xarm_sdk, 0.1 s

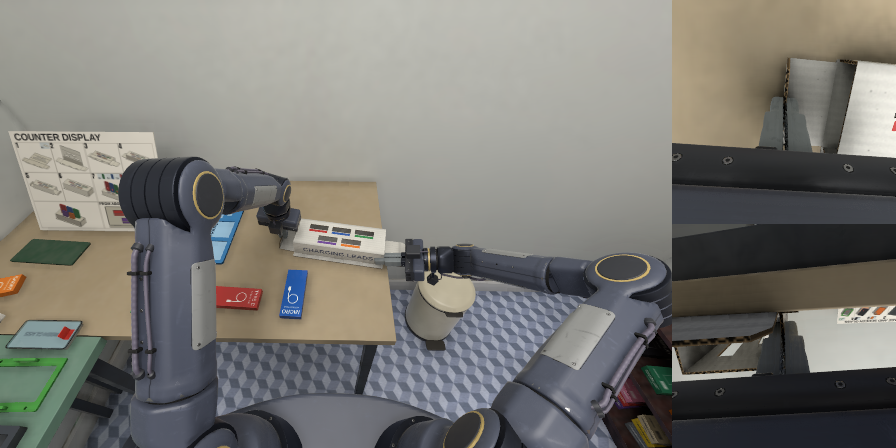R 512 -106 826, 14 96 -24, -99 15 -1, 2. L 599 180 827, 22 6 -97, -13 -99 -9, 2. Base. Head 2 47. Camera 52 2 1467, 68 2 -73, 3 -100 0
right.set_servo_cartesian([512.5, -105.6, 826.1, -178.0, 76.1, -96.5])
right.set_gripper_position(16)
left.set_servo_cartesian([599.0, 179.9, 827.0, -174.8, -11.8, -8.7])
left.set_gripper_position(14)
base.move(0.0, 0.0, 0.0)
head.move(1.7, 47.1)

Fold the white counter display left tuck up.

right.set_servo_cartesian([512.3, -104.9, 824.4, -180.2, 76.5, -98.5])
right.set_gripper_position(0)
left.set_servo_cartesian([597.9, 174.6, 825.1, -165.6, -11.0, -10.0])
left.set_gripper_position(1)
base.move(-0.1, -0.1, 0.0)
